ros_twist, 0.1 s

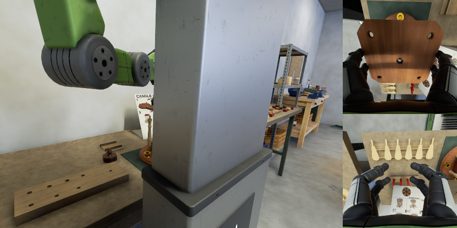R 242 -631 1020, 0 0 -100, 0 100 0, 46, tips 18 -31 147, 18 31 146, -18 31 146, -18 -31 146. L 317 -240 1007, 0 -1 -100, 100 0 0, 126, tips 18 81 141, 18 -81 142, -18 -81 142, -18 82 142. Base. Camera -285 276 1160, 72 -66 -22, -67 -74 5

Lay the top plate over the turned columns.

right_twist: {linear: {x: 0.000, y: 0.000, z: 0.000}, angular: {x: 0.00, y: 0.00, z: 0.00}}
right_gripper: {position: 0.047}
right_thumb: {thumb_x: 0.000, thumb_y: 0.000, thumb_z: 0.000}
right_index: {index_x: 0.000, index_y: 0.000, index_z: 0.000}
right_middle: {middle_x: 0.000, middle_y: 0.000, middle_z: 0.000}
right_ring: {ring_x: 0.000, ring_y: 0.000, ring_z: 0.000}
left_twist: {linear: {x: 0.001, y: 0.000, z: -0.024}, angular: {x: 0.00, y: 0.00, z: 0.00}}
left_gripper: {position: 0.126}
left_thumb: {thumb_x: 0.000, thumb_y: 0.000, thumb_z: 0.000}
left_index: {index_x: 0.000, index_y: 0.000, index_z: 0.000}
left_middle: {middle_x: 0.000, middle_y: 0.000, middle_z: 0.000}
left_ring: {ring_x: 0.000, ring_y: 0.000, ring_z: 0.000}
cmd_vel: {linear: {x: 0.000, y: 0.000}, angular: {z: 0.00}}
